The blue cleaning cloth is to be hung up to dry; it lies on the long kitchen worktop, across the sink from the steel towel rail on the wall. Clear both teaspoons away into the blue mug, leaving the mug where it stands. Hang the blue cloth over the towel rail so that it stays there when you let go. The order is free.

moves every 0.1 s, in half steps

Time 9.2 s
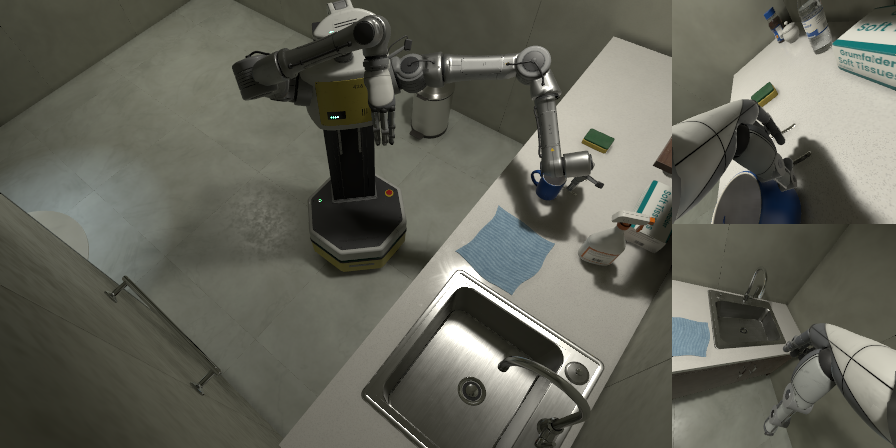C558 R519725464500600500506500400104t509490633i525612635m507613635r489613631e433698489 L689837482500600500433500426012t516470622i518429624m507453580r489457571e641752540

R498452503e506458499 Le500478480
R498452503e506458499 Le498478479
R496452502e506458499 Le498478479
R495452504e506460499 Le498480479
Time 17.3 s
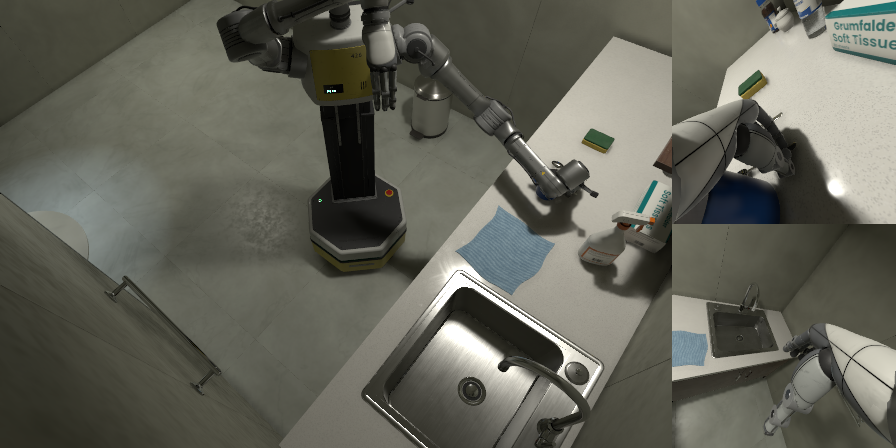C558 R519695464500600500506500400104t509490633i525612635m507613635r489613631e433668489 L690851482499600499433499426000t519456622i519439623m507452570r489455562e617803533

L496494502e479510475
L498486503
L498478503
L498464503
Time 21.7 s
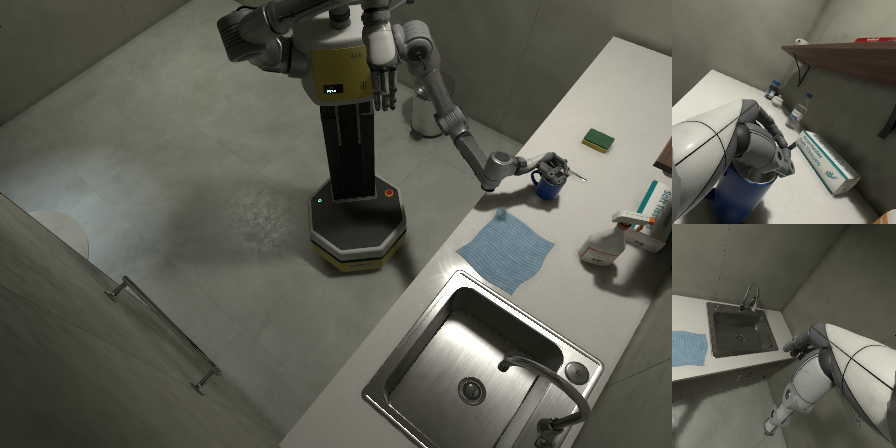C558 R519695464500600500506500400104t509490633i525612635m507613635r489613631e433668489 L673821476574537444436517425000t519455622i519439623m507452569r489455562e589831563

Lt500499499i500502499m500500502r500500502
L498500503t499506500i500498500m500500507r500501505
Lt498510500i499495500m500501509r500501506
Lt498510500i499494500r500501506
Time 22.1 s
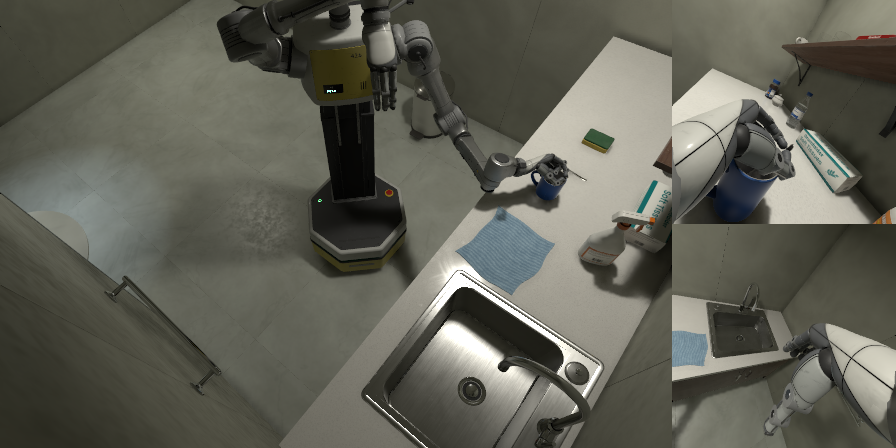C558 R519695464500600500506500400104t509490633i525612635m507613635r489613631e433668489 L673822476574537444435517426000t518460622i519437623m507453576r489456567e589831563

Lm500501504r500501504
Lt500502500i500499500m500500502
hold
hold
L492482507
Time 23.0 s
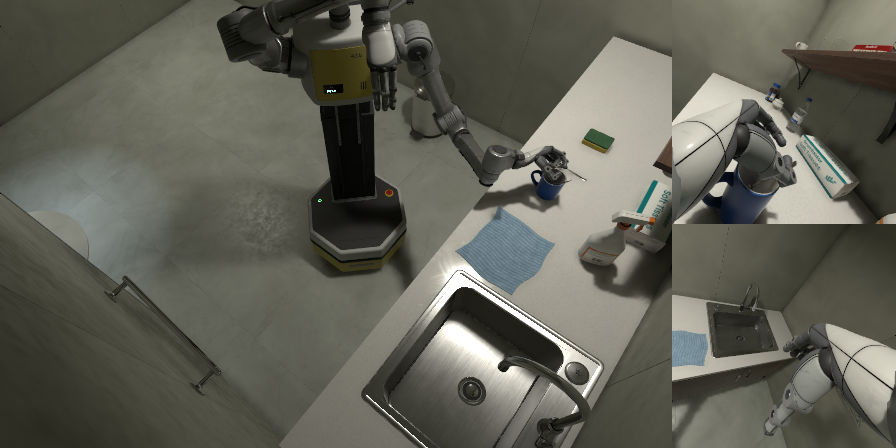C558 R519695464500600500506500400104t509490633i525612635m507613635r489613631e433668489 L670814480574538445435516425006t517466622i518433623m507453580r489457571e589831564

L516466526517498525500t500501500i500499500
L531480522520498530500
L536492519520496530500
L538496516520496530500
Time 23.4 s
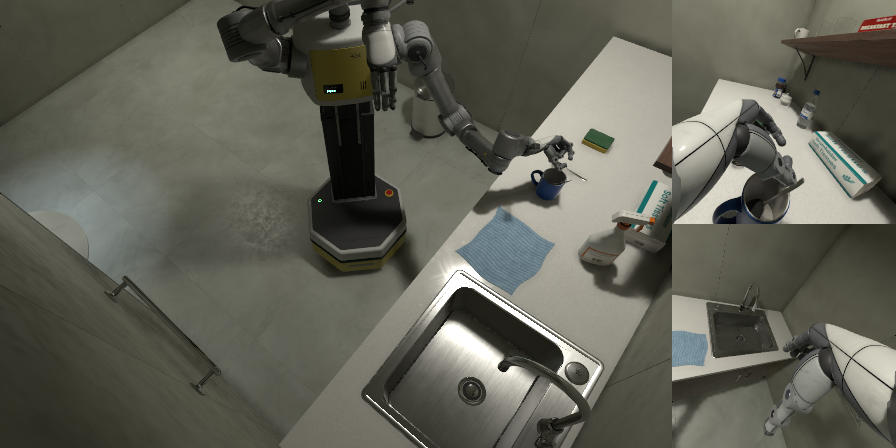C558 R519695464500600500506500400104t509490633i525612635m507613635r489613631e433668489 L675810485565559452434513426007t517467622i519432623m507453580r489456571e594828559

L537498517522496531500i500499500e542472464
L539496518522498531500
L539496518520498530500t500501500
L539496518520498530500
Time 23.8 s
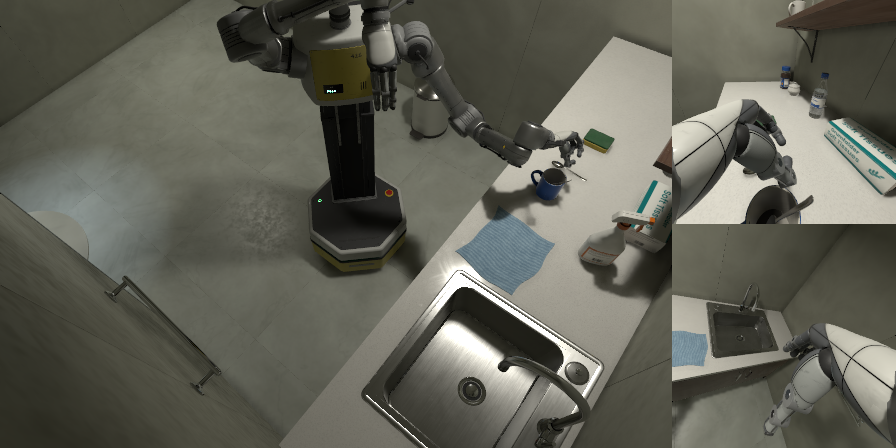C558 R519695464500600500506500400104t509490633i525612635m507613635r489613631e433668489 L683811488551578463432510427008t517467622i519431623m507453580r489456571e602822552

L538498516522496531500t500501500
L540498517522496531500i499499500
L540498517520498530500t500501500
L540500517520498530500
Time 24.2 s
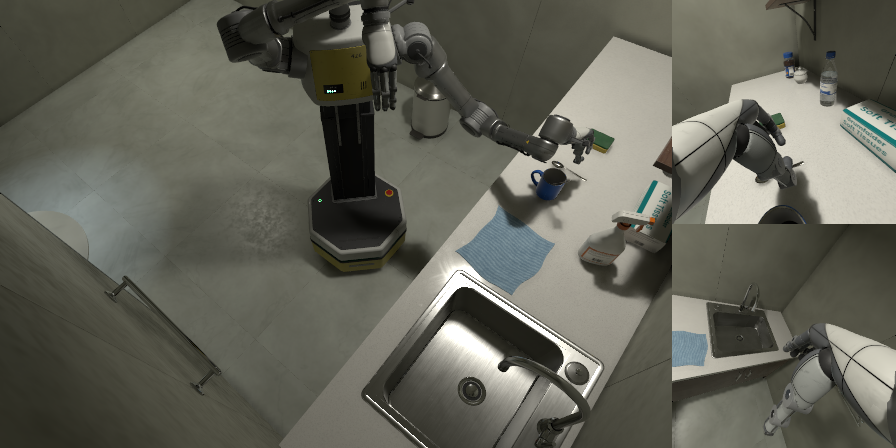C558 R519695464500600500506500400104t509490633i525612635m507613635r489613631e433668489 L691812492532592477432506427009t517468622i518430623m507453580r489456571e611813544

L538502516520496530500t500501500i500499500e545446469
L540508517520496530500
L540518517520498530500t500501500
L535538516517498527500
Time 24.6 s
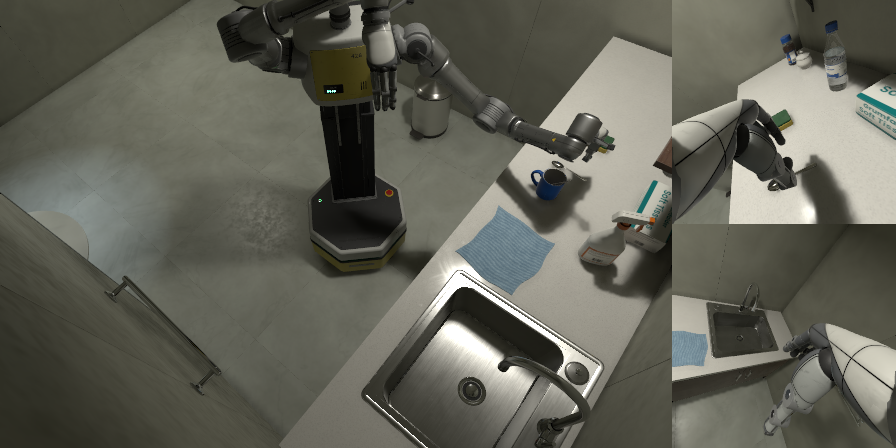C558 R519695464500600500506500400104t509490633i525612635m507613635r489613631e433668489 L699816495511599492433502426011t517469622i518430624m507453580r489456571e620802538

L529554514515498523500
L516568509
L505572504503500502500
L496566502
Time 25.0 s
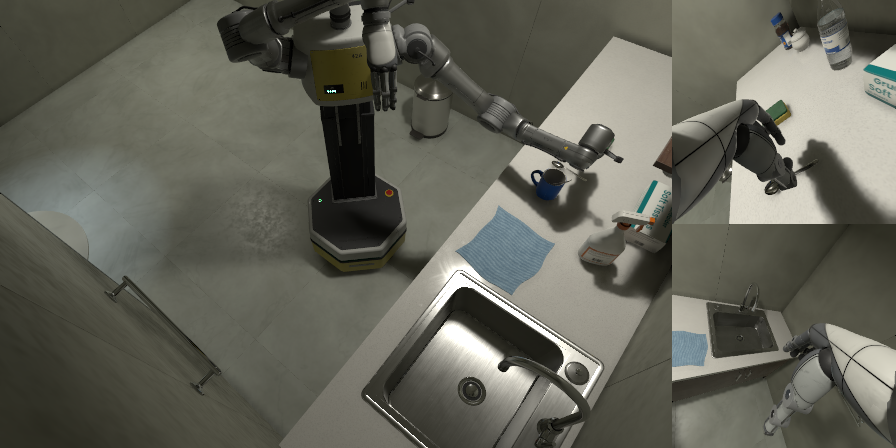C558 R519695464500600500506500400104t509490633i525612635m507613635r489613631e433668489 L703829497499600500433499425011t516469622i518430624m507453580r489456571e621800535

L496548502
L496526502
hold
L498498503
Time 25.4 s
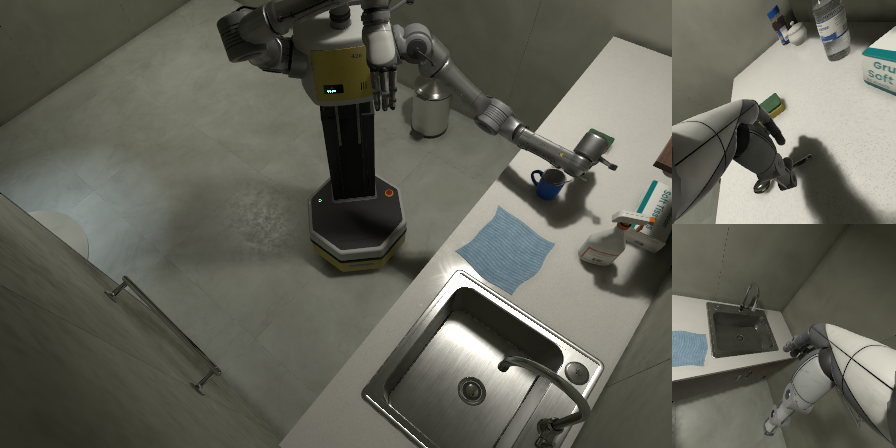C558 R519695464500600500506500400104t509490633i525612635m507613635r489613631e433668489 L703836497500600500433500426011t516469622i518430624m507453580r489456571e619802535

L498498503
L499500502
L499514502
L497530500
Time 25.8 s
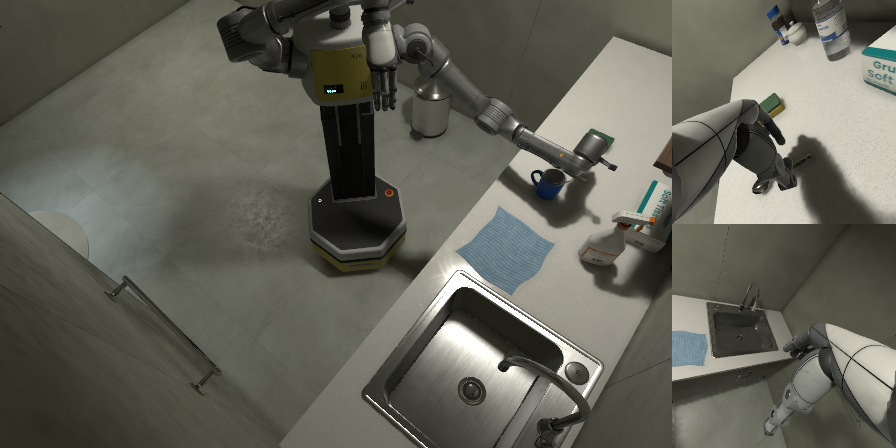C558 R519695464500600500506500400104t509490633i525612635m507613635r489613631e433668489 L703838497500600500433500426011t516469622i518430624m507453580r489456571e619802535

L496548502
L497552500
L496544502
L496530502
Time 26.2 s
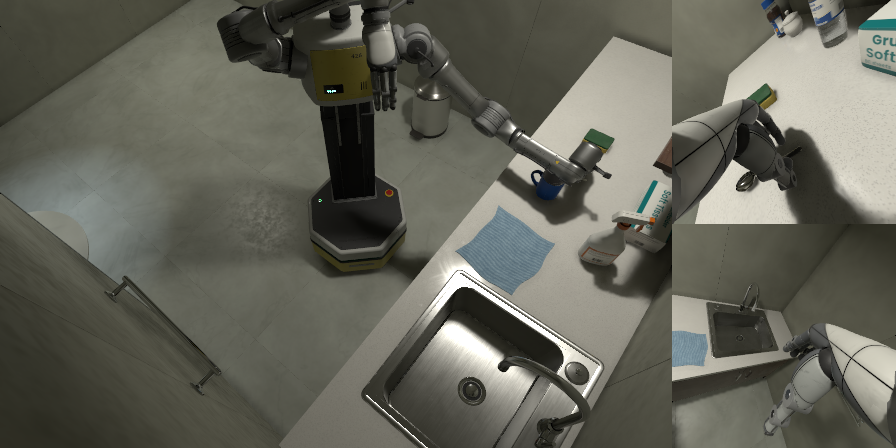C558 R519695464500600500506500400104t509490633i525612635m507613635r489613631e433668489 L703848497500600500433500426011t516469622i518430624m507453580r489456571e617804534

L498520503500500500500
L498512503
L498504503
L496502502
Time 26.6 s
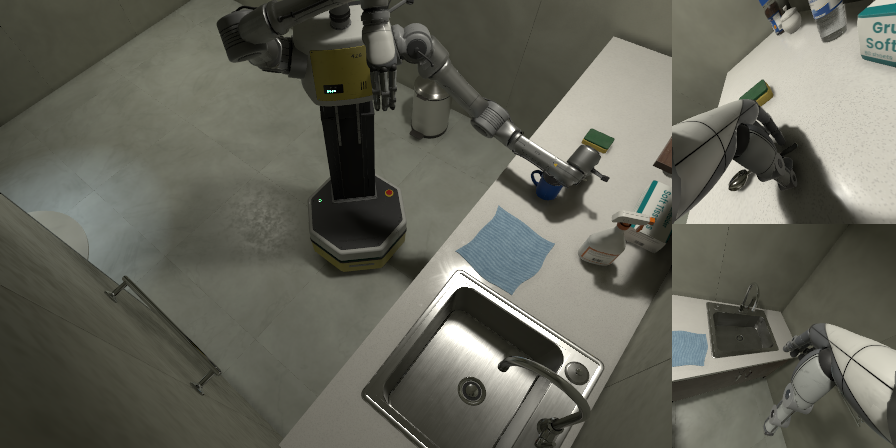C558 R519695464500600500506500400104t509490633i525612635m507613635r489613631e433668489 L703851497500600500433500426011t516469622i518430623m507453580r489456571e617804534

hold
Lt500499500i500500501
Lt501496500i500504501
hold
Lt501496500
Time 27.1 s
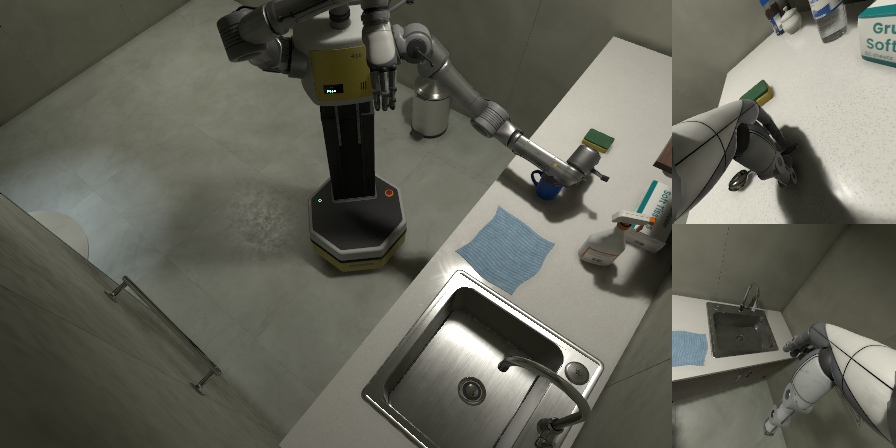C558 R519695464500600500506500400104t509490633i525612635m507613635r489613631e433668489 L703851497500600500433500426006t517466622i518433623m507453580r489456571e617804534

Lt501496500i501504500
Lt501496500i501504500
Lt501496500i501504500
Lt501496500i500504501
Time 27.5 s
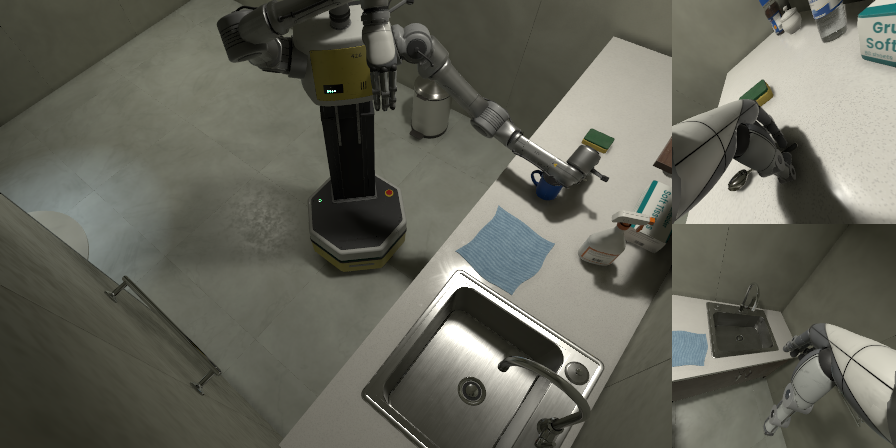C558 R519695464500600500506500400104t509490633i525612635m507613635r489613631e433668489 L703851497500600500433500426000t518461622i519437623m507453580r489456571e617804534

Lt501496500
Lt501496500i500503501
Lt501496501i500504501
Lt500496500
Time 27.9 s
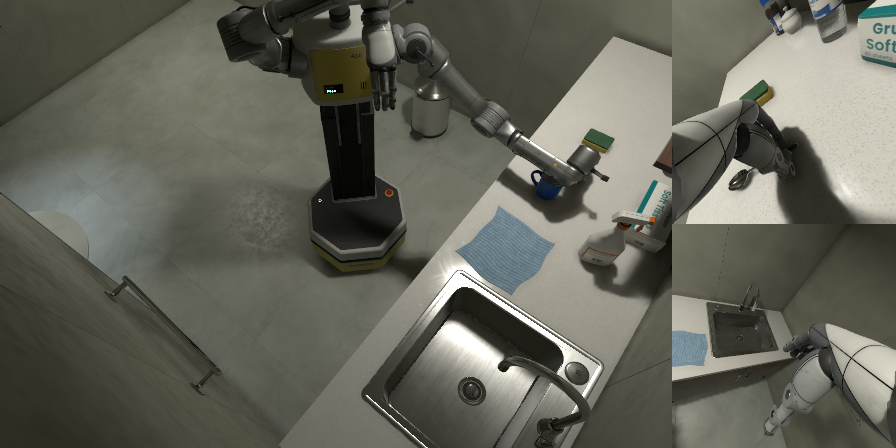C558 R519695464500600500506500400104t509490633i525612635m507613635r489613631e433668489 L703851497500600500433500426000t518457623i519440624m507453580r489456571e617804534

Lt500499499i500501499
Lt501496497i501504497m500500497r500500498
Lr500500497
Lm500500496r500500497
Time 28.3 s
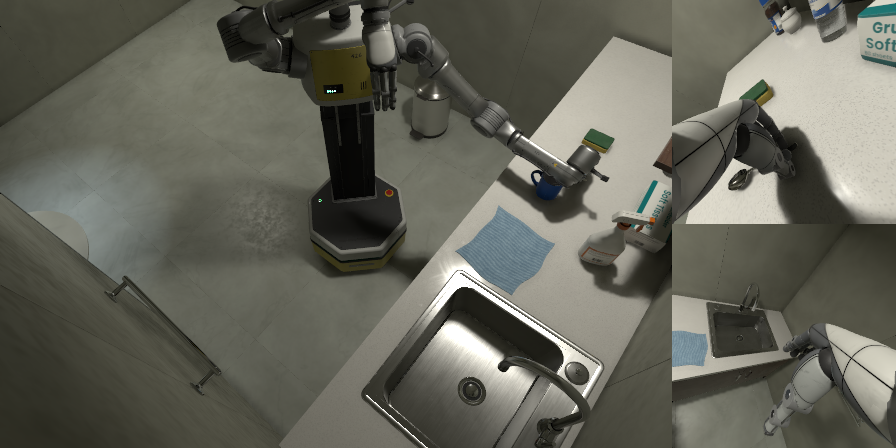C558 R519695464500600500506500400104t509490633i525612635m507613635r489613631e433668489 L703851497500600500433500426000t518457622i519440623m507453577r489456569e617804534

Lt500495499m500500497r500500497
Lm500500497r500500497
Lm500500497r500500497
hold
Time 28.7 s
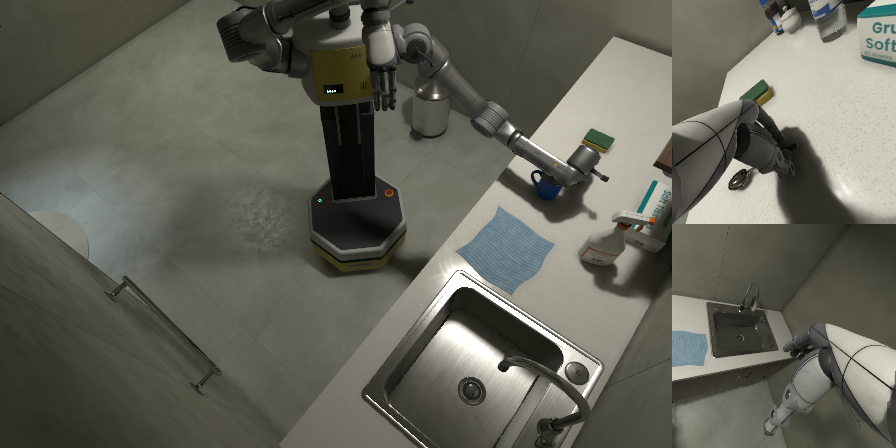C558 R519695464500600500506500400104t509490633i525612635m507613635r489613631e433668489 L703851497500600500433500426000t518457622i519440623m507453573r489456565e616804534

L496496502m500500497r500499497
L496490502
L498480503
L498468503m500499498r500499499
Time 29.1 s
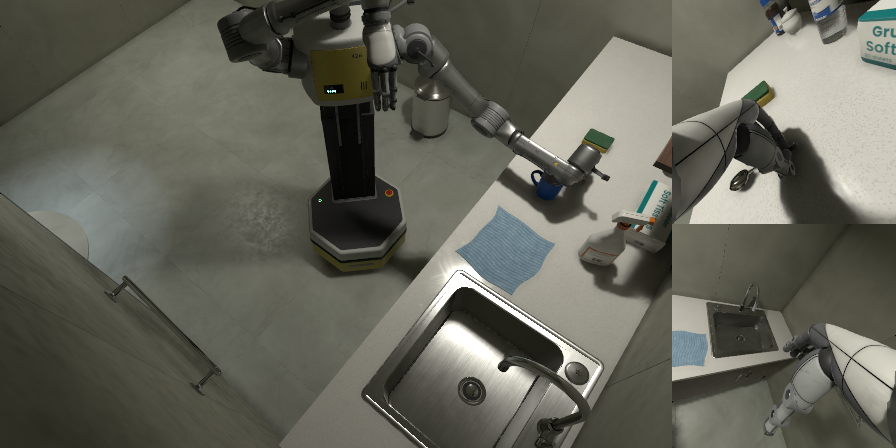C558 R519695464500600500506500400104t509490633i525612635m507613635r489613631e433668489 L703849497500600500433500426000t518457623i519440623m507453571r489455562e617804534

L498444503
L498424503e519480501
L499410502
L496408502
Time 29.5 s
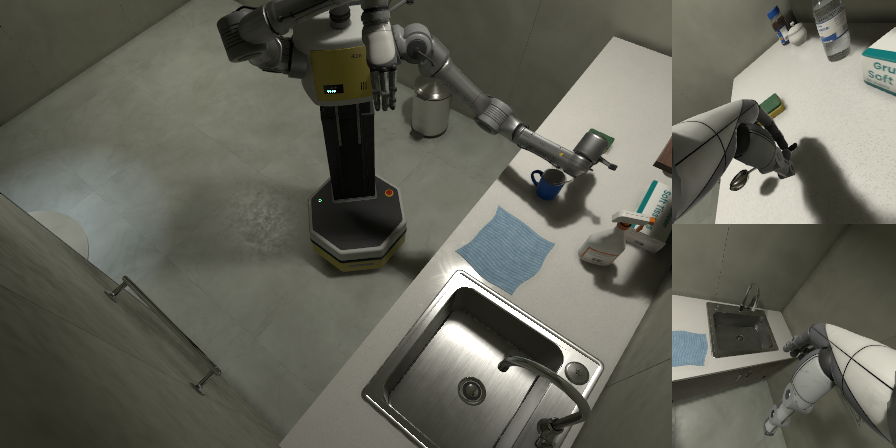C558 R519695464500600500506500400104t509490633i525612635m507613635r489613631e433668489 L703834497500600500433500426000t518457623i519440623m507452569r489455562e619802536

L494406501497500498500
L490410497495500494500
L480422493489502485500
L470440490483502475500
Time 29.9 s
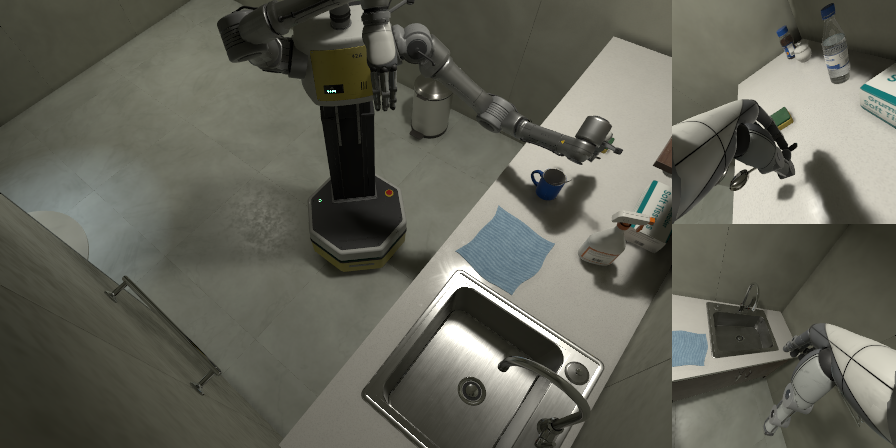C558 R519695464500600500506500400104t509490633i525612635m507613635r489613631e433668489 L701817496509599493433501426000t518457623i519440623m507452569r489455562e621800536

L464458488481502471500
L463470486480502470500
L465476484480502470500e471540526
L465478487481502469500
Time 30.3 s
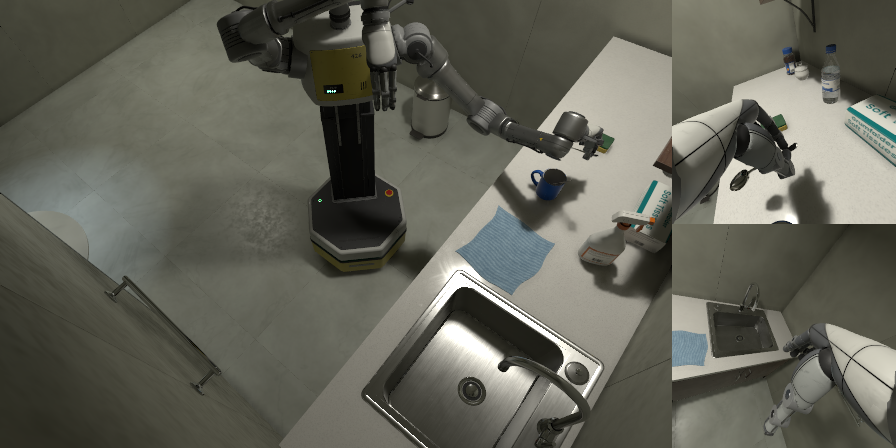C558 R519695464500600500506500400104t509490633i525612635m507613635r489613631e433668489 L695810492530593479432505427000t518457623i519440623m507452569r489455562e615809542

L465476487479502467500
L463478486478504469500
L463478486480504470500
L466478485480502470500
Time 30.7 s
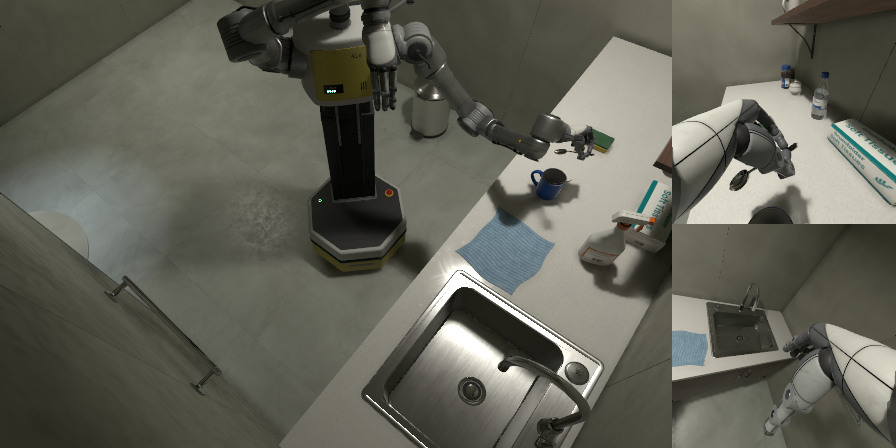C558 R519695464500600500506500400104t509490633i525612635m507613635r489613631e433668489 L688805488549580465432510427000t518457623i519440623m507452569r489455562e609817547

L466478485478502469500
L466480485478502469500e473524527
L466480485479502467500
L466480485479504467500
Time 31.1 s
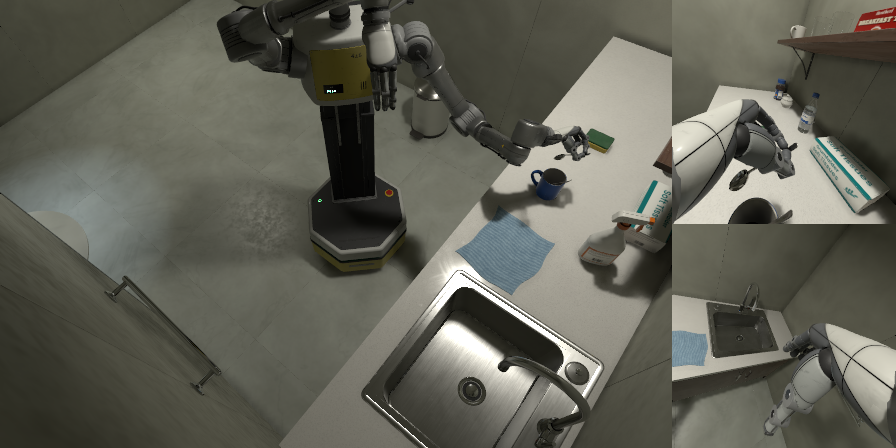C558 R519695464500600500506500400104t509490633i525612635m507613635r489613631e433668489 L682800484564561454434514426000t518457623i519440623m507452569r489455562e603822553

L466480485478504469500
L468480486480502470500
L472482487482502474500
L480486490485502479500
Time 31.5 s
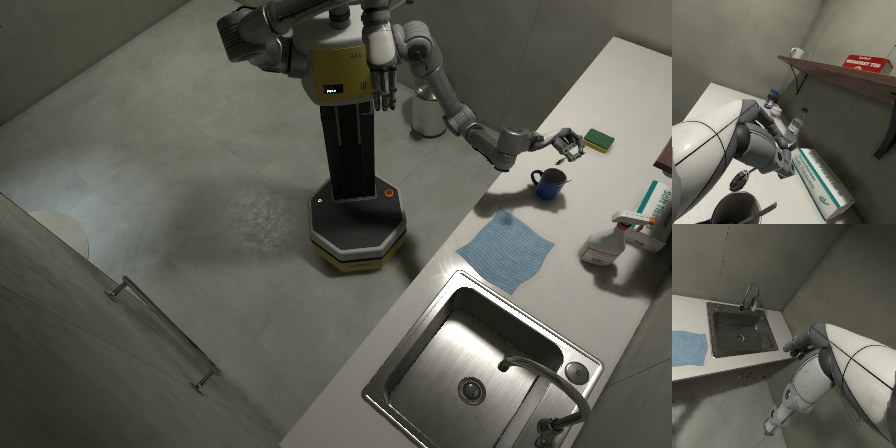C558 R519695464500600500506500400104t509490633i525612635m507613635r489613631e433668489 L677796481573541446435516425000t518457623i519440623m507452569r489455562e597826557

L488492496492502487500
hold
hold
L497498500
